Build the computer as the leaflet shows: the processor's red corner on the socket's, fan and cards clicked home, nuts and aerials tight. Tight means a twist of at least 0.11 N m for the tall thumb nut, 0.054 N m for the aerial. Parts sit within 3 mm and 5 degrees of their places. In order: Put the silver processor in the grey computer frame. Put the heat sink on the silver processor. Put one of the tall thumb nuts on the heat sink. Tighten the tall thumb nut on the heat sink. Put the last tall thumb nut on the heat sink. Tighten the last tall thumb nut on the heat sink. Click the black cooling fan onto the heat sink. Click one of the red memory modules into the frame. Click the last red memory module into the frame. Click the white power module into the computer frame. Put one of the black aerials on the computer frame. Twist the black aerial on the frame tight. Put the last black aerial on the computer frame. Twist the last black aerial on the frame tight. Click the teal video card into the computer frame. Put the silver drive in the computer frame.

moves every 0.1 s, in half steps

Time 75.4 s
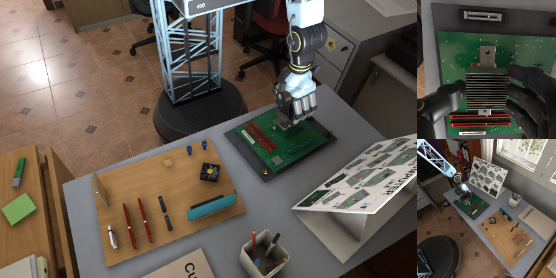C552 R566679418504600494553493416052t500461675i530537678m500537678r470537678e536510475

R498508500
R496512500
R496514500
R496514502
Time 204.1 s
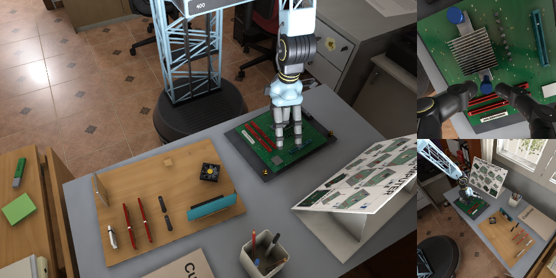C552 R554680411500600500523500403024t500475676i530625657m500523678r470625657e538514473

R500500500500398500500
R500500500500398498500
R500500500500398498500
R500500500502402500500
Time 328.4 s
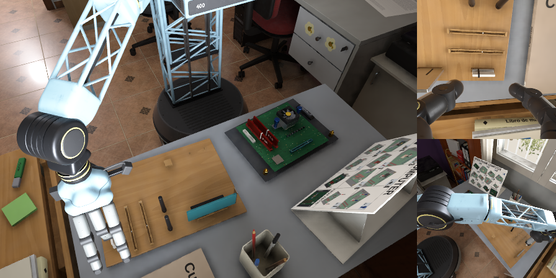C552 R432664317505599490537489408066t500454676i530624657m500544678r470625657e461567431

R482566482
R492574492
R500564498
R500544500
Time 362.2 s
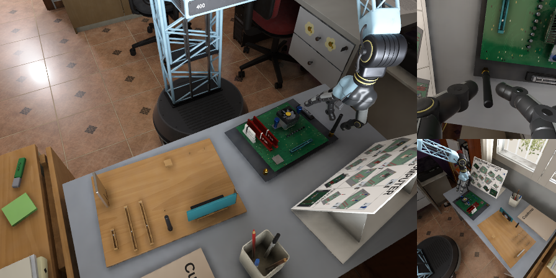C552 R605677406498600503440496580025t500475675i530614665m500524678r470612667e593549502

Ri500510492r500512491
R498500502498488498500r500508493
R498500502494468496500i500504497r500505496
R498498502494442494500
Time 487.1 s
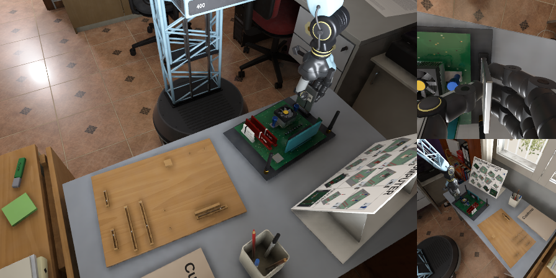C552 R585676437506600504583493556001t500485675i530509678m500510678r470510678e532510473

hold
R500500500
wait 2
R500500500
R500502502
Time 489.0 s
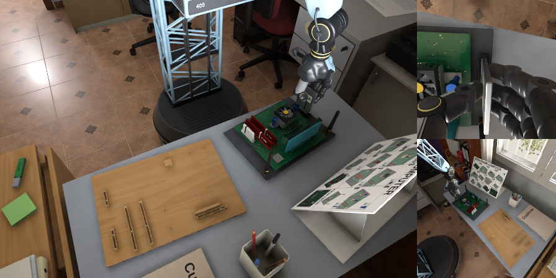C552 R585677437506600504583493556000t500486674i530509678m500510677r470510677e532511472

R502532502
hold
hold
hold
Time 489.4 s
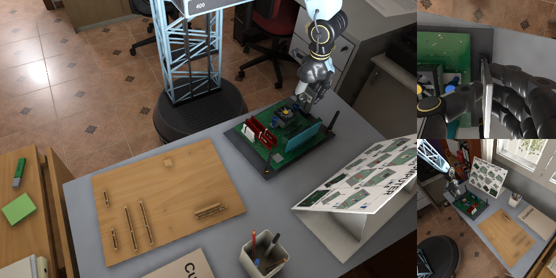C552 R585678437506600504583493556000t500486674i530509678m500510677r470510677e533512472

R502520502
R500516502
R500510502
R500506502
R500502502
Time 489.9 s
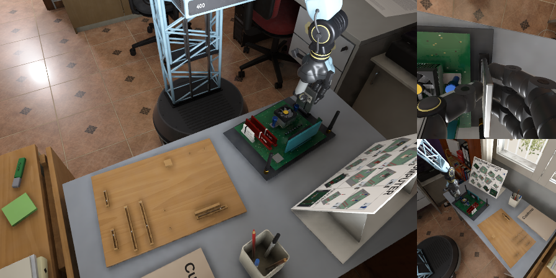C552 R585678437506600504583493556001t500486674i530509678m500510678r470510677e532511472

R500500502
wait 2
R500498502t500517492i500490495m500491496r500491496
Rt500514494i500491496m500492497r500493497
R500496502t500511496i500493497m500494498r500494498
R500494502t500510497i500494498m500495498r500495498
R500492502t500509497
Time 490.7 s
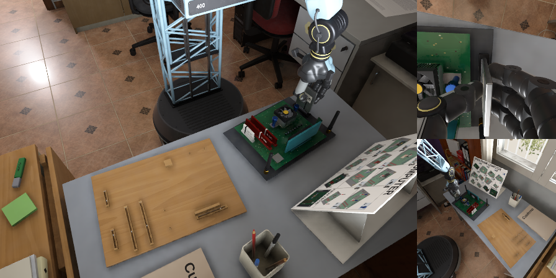C552 R585678437506600504583493555002t500485675i530510678m500510678r470511678e532511472

Rt500508497i500495498m500496498r500496498
R500492502t500508497
Rt500507497r500497499
Ri500496498m500497499
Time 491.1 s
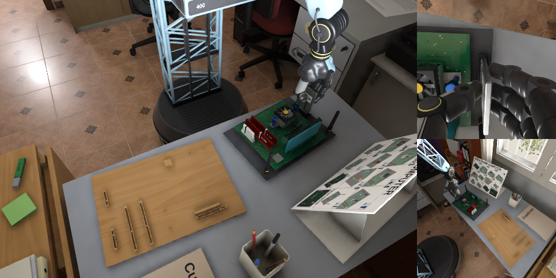C552 R586677437506600504583493556003t500484676i530510678m500510678r470511678e532511472

R500494500
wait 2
Rt500506498i500497499m500498499r500498499
R500498500t500502500i500499500m500499500r500499500
Rt500499500i500501500m500501500r500501500
hold
R500500500i500501500m500501500r500501500
Rt500499500i500501500m500502500r500502500
Rt500497500i500503500m500503500r500503500
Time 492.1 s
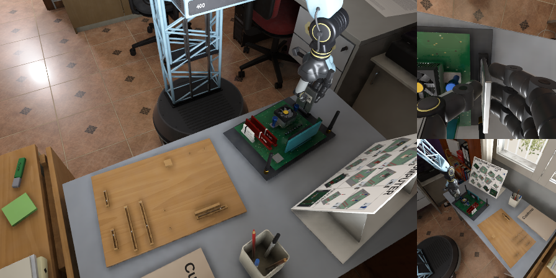C552 R586677437506600504583493556006t500482676i530511678m500512678r470512678e532511473

Rt500493500i500509500m500508500r500508500
Rt500490500i500512500m500511500r500511500
Rt500489500i500513500m500513500r500512500
Ri500510500m500510500r500510500
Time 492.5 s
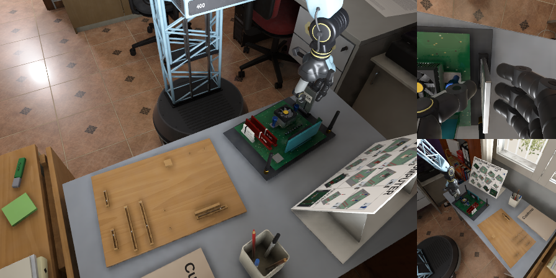C552 R586677437506600504583493556029t500471676i530524678m500524678r470524678e532511473

Rr500506500
Rt500499500
hold
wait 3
R500492500
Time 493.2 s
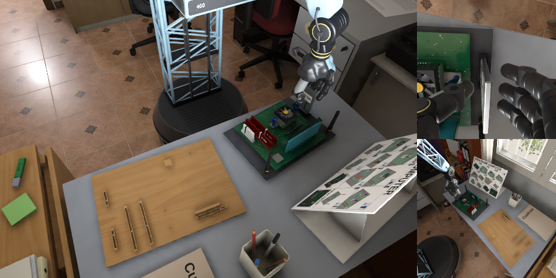C552 R586677437506600504583493556036t500469676i530528678m500528678r470529678e532511472

R500482500
R498466502
R498454502
R500446500
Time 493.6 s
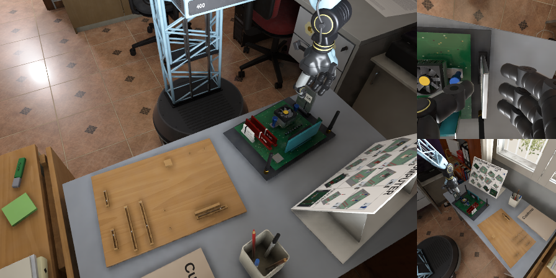C552 R585670437506600504583493556036t500469676i530528678m500528678r470529678e529507476

R502444498
R502444498
R502448500
R500460500
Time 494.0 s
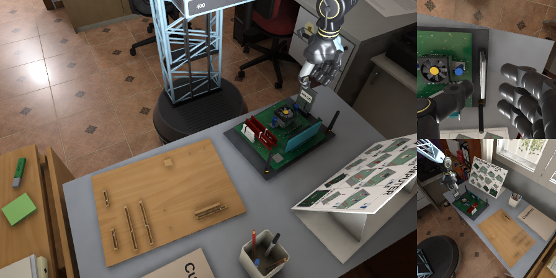C552 R586659437506600504583493556036t500469676i530528678m500528678r470529678e525501481

R500474498
hold
R500496500
hold
hold
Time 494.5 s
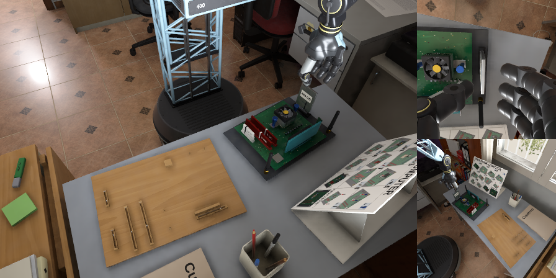C552 R586656437506600504583493555036t500469676i530528678m500528678r470529678e524499483

R498490500t500499500i500501500m500501500r500501500
R494478500t500496500i500505500m500504500r500504500
R482458498t500492500i500508500m500508500r500508500
R470444499t500490500i500510500m500510500r500510500
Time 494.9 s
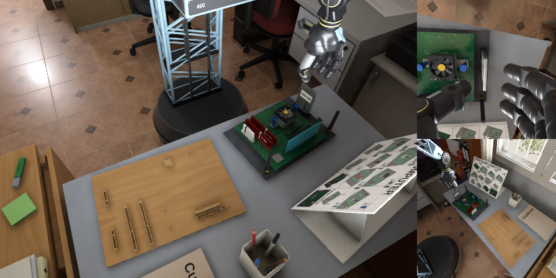C552 R583651437506600504583493556046t500464677i530534679m500534678r470534678e521497485

R454438497500500502500t500489500i500511500m500511500r500511500
R442438497498500504500t500488500i500511500m500511500r500511500
R434444496498500504500t500488500i500511500m500512500r500511500
R432448496498500504500t500487500i500511500m500512500r500512500
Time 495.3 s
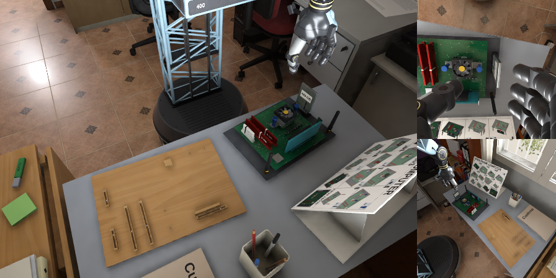C552 R573640436505600503583495556069t500453677i530546679m500546678r470546678e512490494

R430450498498500506500t500488500i500512500m500512500r500512500
R430448498498500506500t500488500i500512500m500511500r500512500
R432448500498500506500t500488499i500512499m500511499r500511499
R436454498498500504500t500488499i500511499m500511499r500511499
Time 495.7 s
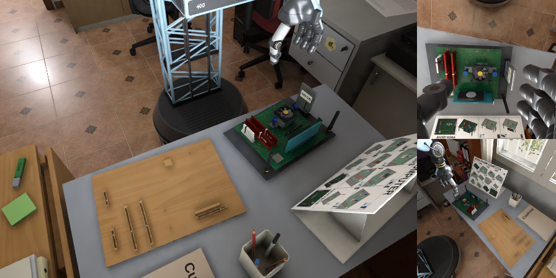C552 R557628436501600501583498556101t500437676i530562678m500562678r470562678e505484504

R454468497498500504500t500487500i500511500m500512500r500511500
R470480497t500486500i500511500m500512500r500511500
R486492498t500488500i500511500m500511500r500511500
R496496500i500510500m500509500r500510500
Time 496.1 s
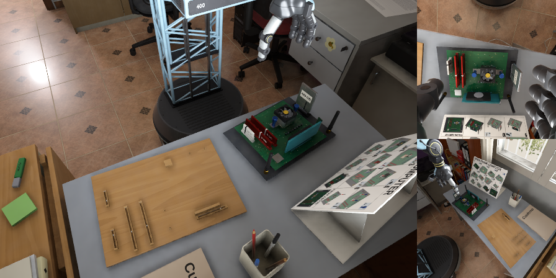C552 R552624436500600500583500556130t500423676i530576678m500576678r470576678e501481509

Rt500493500m500506500
hold
hold
hold
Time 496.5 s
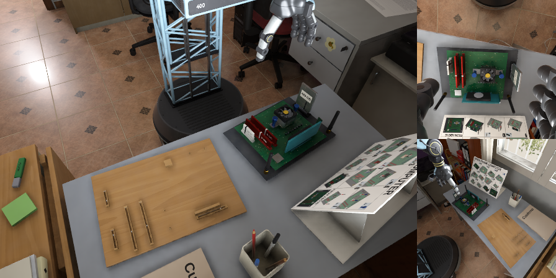C552 R552624436500600500583500556140t500417676i530581678m500581678r470581678e501481510

hold
hold
hold
hold
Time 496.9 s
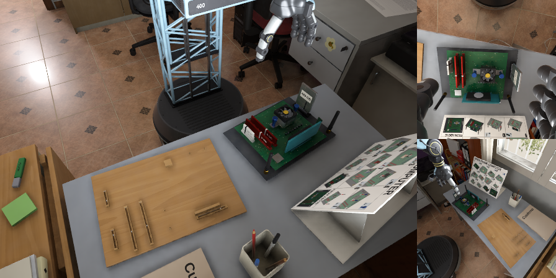C552 R552624436500600500583500556140t500417676i530581678m500581678r470581678e501481509

hold
hold
hold
hold
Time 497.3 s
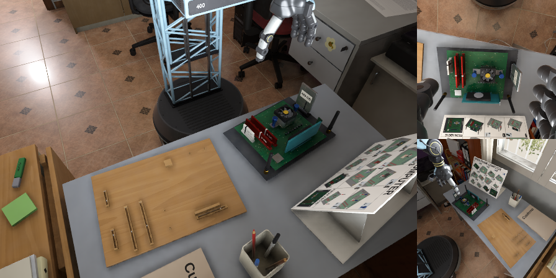C552 R552624436500600500583500556140t500417676i530581678m500581678r470581678e501481509

done
